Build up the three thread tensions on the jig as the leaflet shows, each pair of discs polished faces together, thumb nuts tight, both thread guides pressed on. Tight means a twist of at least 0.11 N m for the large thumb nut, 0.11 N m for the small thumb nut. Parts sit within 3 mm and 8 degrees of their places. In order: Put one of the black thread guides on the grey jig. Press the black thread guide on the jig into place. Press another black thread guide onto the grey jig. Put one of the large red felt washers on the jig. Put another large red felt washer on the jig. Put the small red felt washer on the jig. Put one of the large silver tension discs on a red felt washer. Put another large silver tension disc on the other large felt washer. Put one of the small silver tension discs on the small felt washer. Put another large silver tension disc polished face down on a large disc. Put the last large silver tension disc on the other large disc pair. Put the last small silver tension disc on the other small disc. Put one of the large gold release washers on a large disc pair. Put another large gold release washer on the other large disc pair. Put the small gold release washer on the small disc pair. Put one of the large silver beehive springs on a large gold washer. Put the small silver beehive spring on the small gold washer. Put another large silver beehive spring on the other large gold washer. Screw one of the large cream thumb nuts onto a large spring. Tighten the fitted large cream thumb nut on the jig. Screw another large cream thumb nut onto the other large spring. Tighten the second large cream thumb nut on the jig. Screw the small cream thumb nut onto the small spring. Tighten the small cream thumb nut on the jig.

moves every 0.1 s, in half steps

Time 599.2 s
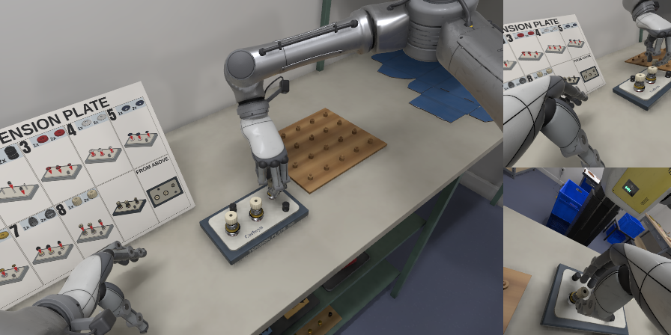C543 R503633380498600499541500409028t515529634i525573635m507573635r489543571e572556393 L445634320537589526531515406104t509510633i525388635m506387635r489387631e405571204

R504502501503420497500e433498486
R501498502502438499500
R502500500502460499500
hold
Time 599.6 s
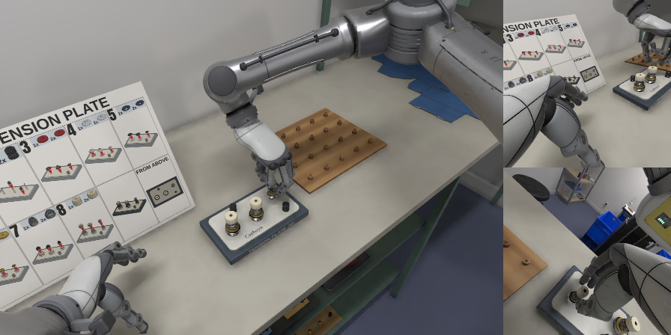C543 R503634380499600498571499430028t515529634i525573635m507573635r489543571e563556391 L445634320538589526531515406104t509510633i525388635m506387635r489387631e405571204

R503500503
R504498501502500499500
hold
Rt500502500i500497500m500497500
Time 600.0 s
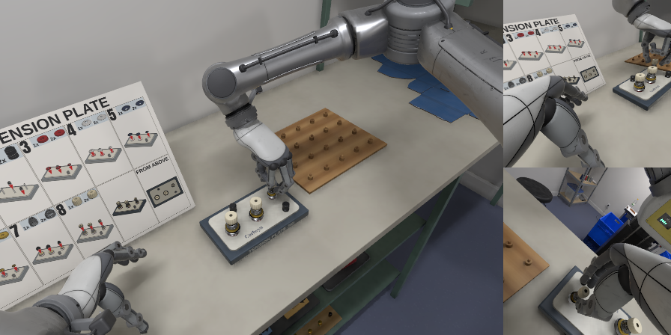C543 R503634380500600499573500431028t515529634i525572635m507573635r489543571e562556391 L445634320538589526531515406104t509510633i525388635m506387635r489387631e405571204

Rt501504500i500495500m500495500
R502498500i500495500m500495500
Rt501504500i500495500m500495500
Ri500495500m500495500
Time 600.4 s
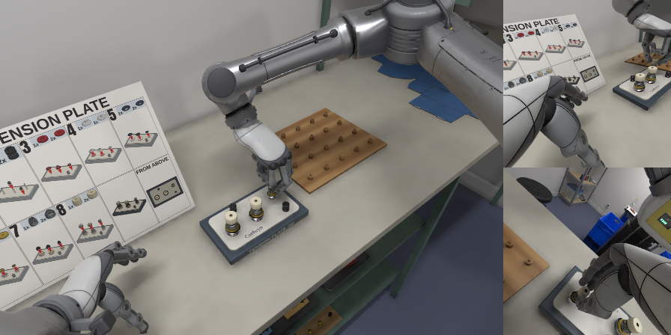C543 R503634381500600499573500431017t516533634i525566636m507567635r489543571e562556391 L445634320538589526531515406104t509510633i525388635m506387635r489387631e405571204

Rt500503500i500495500m500495500
Rt500503501i500494500m500495500
Rt501504501i500494500m500499500
Rt500501499i500498499m499498499
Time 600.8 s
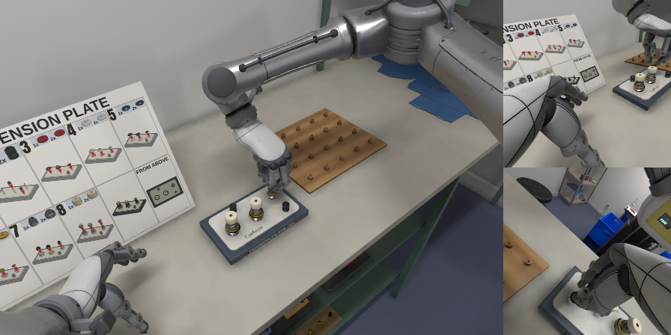C543 R503633381500600499573500431012t516535635i526562636m507563636r489543571e562556391 L445634320537589526531515406104t509510633i525388635m506387635r489387631e405571204

Rt500506498i499498498m499496498r500500499
R502500500500506500500t500505497r500500497
R502498499500516500500t500506499i499497499
R502498499500530502500t500505499i500496499r500500497e510498502
